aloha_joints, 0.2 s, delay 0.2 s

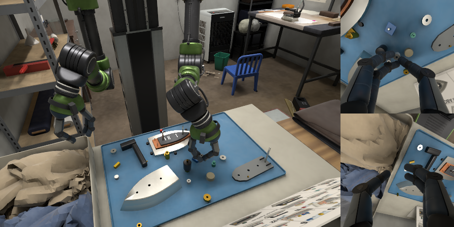R joints 9 -3 134 -32 -102 -141, 412 -331 992, 0 0 -100, -46 89 0, 29, tips 0 -24 145, 12 23 147, -12 23 147. L joints -29 21 86 -37 -96 -110, 565 26 893, -4 -2 -100, 65 76 -4, 0, tips 0 10 144, 12 -13 146, -12 0 144. Torso joints 654. Base. Camera 975 -219 1419, -76 26 -59, 36 93 -4
[-0.499, 0.362, 1.497, -0.648, -1.682, -1.916, 0.00, 0.000, 0.010, 0.144, 0.012, -0.013, 0.146, -0.012, 0.000, 0.144, 0.154, -0.054, 2.341, -0.561, -1.784, -2.467, 0.23, 0.000, -0.024, 0.145, 0.012, 0.023, 0.147, -0.012, 0.023, 0.147, 0.654, 0.000, 0.000, 0.000]

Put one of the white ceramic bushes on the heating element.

[-0.708, 0.207, 1.763, -0.636, -1.751, -2.032, 0.00, 0.000, 0.003, 0.142, 0.012, -0.003, 0.143, -0.012, 0.003, 0.142, 0.154, -0.054, 2.340, -0.561, -1.783, -2.467, 0.24, 0.000, -0.024, 0.145, 0.012, 0.023, 0.146, -0.012, 0.023, 0.146, 0.654, 0.000, 0.000, 0.000]
